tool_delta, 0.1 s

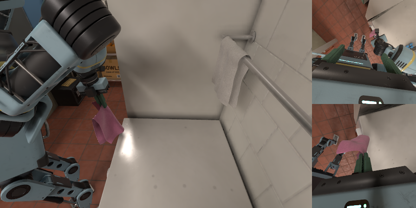R -236 433 515, 17 99 -1, 98 -17 -4, 2. L -321 72 618, 1 100 -1, 68 -1 -73, 110. Camera 633, -1 64 77, 100 1 0

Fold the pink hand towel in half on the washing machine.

R500500500500500500498
